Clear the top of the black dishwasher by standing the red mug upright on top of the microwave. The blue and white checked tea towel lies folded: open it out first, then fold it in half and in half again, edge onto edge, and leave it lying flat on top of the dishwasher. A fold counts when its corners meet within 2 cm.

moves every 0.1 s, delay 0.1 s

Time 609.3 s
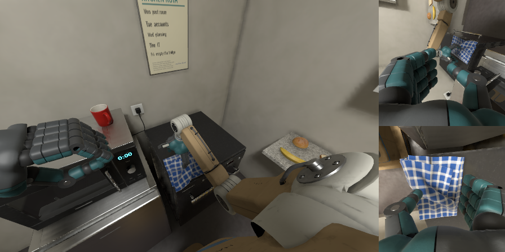C539 R484652368493599514460484590104t500434681i543564684m514564684r486564684l457564684e537620300 L438566301568551553463586465026t500527680i543476683m514476683r486476683l457476683e381598219 E469539

R505500500498518500500
R505500500498517500500
R505500500499517500500
R505501500499517500500
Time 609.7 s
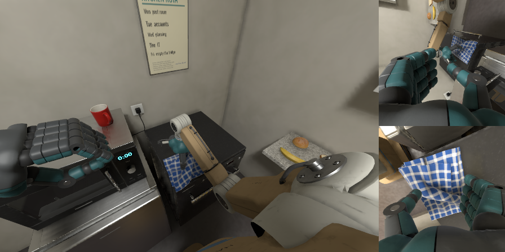C539 R485653369497599513486487598108t500432681i543565684m514565684r486565684l457565684e536619301 L438566301568551552463586465026t500527680i543476683m514476683r486476683l457476683e381598219 E469539

R505501500498518500500
R505501501498518500500
R505501501498517500500
R505501500499517500500
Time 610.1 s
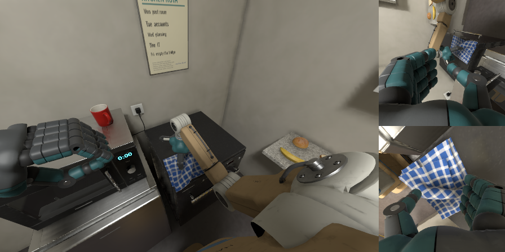C539 R487654369500599511513489599108t500432681i543565684m514565684r486565684l457565684e536619302 L438566301568551553463586465026t500527680i543476683m514476683r486476683l457476683e381598219 E469539

R505500500499517500500
R505501500498518500500
R504501500498518500500
R504501500499517500500
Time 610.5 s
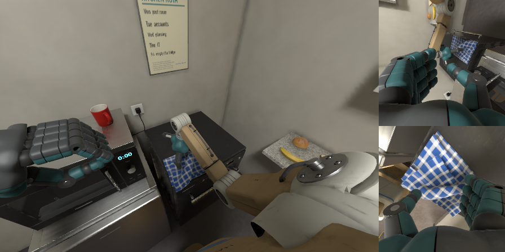C539 R489655370503600508538492592108t500432681i543565684m514565684r486565684l457565684e537618304 L438566301568551553463586465026t500527680i543476683m514476683r486476683l457476683e381598219 E469539

R505501500499517500500
R506501500499517501500
R506501500499517501500
R505501499500518501500
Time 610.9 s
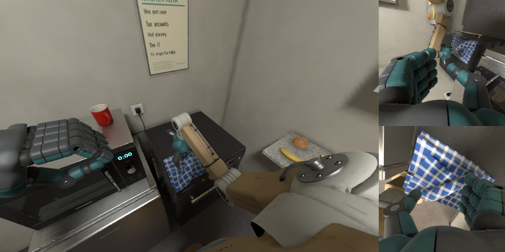C539 R491656370504600505561494579108t500432681i543565684m514565684r486565684l457565684e538617305 L438566301568551553463586465026t500527680i543476683m514476683r486476683l457476683e381598219 E469539

R505501500500518501500
R506501500500518501500
R506502500499517502500
R506502499499517502500
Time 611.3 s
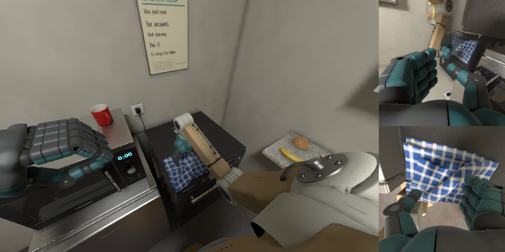C539 R493657370503600504580495559108t500432681i543565684m514565684r486565684l457565684e540617306 L438566301568551553463586465026t500527680i543476683m514476683r486476683l457476683e381598219 E469539

R506501499500517501500
R505501499500518501500
R505502500500518501500
R505503500499517501500
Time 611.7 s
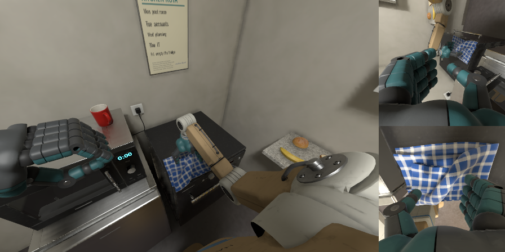C539 R495659371502600502593497536108t500432681i543565684m514565684r486565684l457565684e542617306 L438566301568551552463586465026t500527680i543476683m514476683r486476683l457476683e381598219 E469539

R504504499499517501500
R504504499500517501500
R503505499500518501500
R502505499500517502500
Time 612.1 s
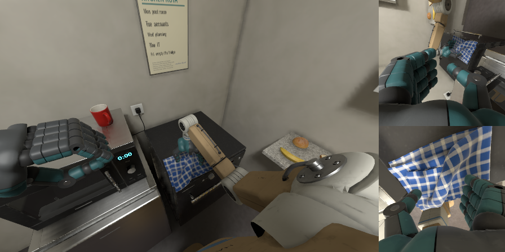C539 R496661371501600501599499511108t500432681i543566684m514566684r486566684l457566684e544617306 L438566301568551552463586465026t500527680i543476683m514476683r486476683l457476683e381598219 E469539

R502507499500514501500
R502509499500509501500
R500511499500505501500
R500512498
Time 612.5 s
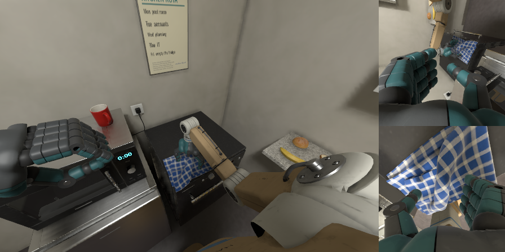C539 R497665371499600500600501492108t500432681i543566684m514566684r486566684l457566684e546618305 L438566301568551552463586465026t500527680i543476683m514476683r486476683l457476683e381598219 E469539

R500512498
R501510499
R501506499
hold
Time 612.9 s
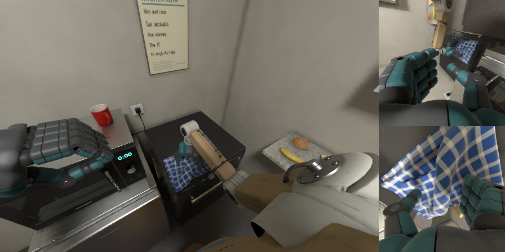C539 R497670371499600500600501491108t500432681i543566684m514566684r486566684l457566684e546619304 L438566301568551552463586465026t500527680i543476683m514476683r486476683l457476683e381598219 E469539

hold
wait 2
R500502499
R500506499
R501507499
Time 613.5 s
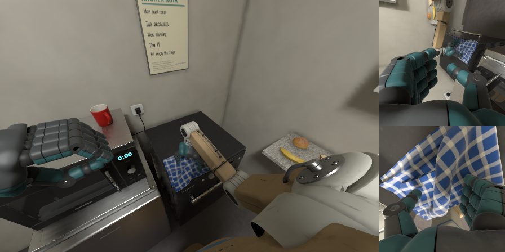C539 R497671371499600500600501491108t500432681i543565684m514566684r486566684l457566684e545619303 L438566301568551552463586465026t500527680i543476683m514476683r486476683l457476683e381598219 E469539

R501505499
R501504499
R500504499
hold
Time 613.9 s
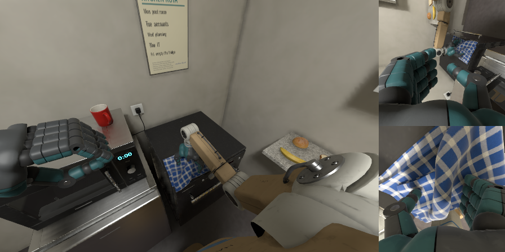C539 R497674371499600500600501491108t500432681i543565684m514565684r486565684l457565684e545619303 L438566301568551552463586465026t500527680i543476683m514476683r486476683l457476683e381598219 E469539

hold
R501498499500500500500
hold
hold
R500499499
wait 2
